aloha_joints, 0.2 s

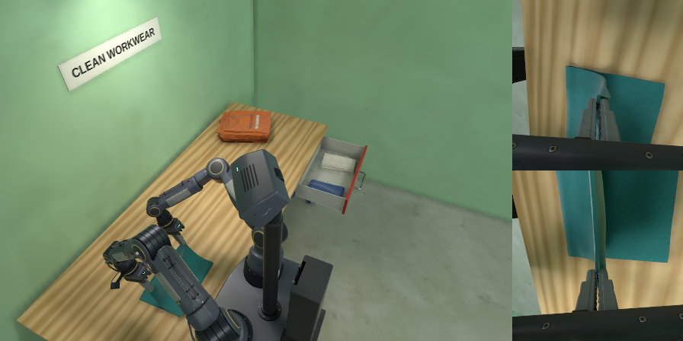R joints 17 64 42 80 -48 88 -52, 463 -135 924, -42 -2 -91, 90 5 -42, 3. L joints -29 60 -32 81 14 73 94, 454 107 924, -43 -3 -90, 90 5 -43, 3. Torso joints 580. Base. Camera -226 523 2184, 32 -66 -68, -91 -42 -1
[-0.508, 1.049, -0.567, 1.417, 0.243, 1.267, 1.649, 0.03, 0.295, 1.110, 0.740, 1.389, -0.839, 1.531, -0.903, 0.02, 0.580, 0.000, 0.000, 0.000]

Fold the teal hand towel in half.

[-0.433, 1.156, -0.548, 1.261, 0.251, 1.354, 1.643, 0.05, 0.250, 1.217, 0.701, 1.213, -0.843, 1.603, -0.971, 0.00, 0.580, 0.000, 0.000, 0.000]
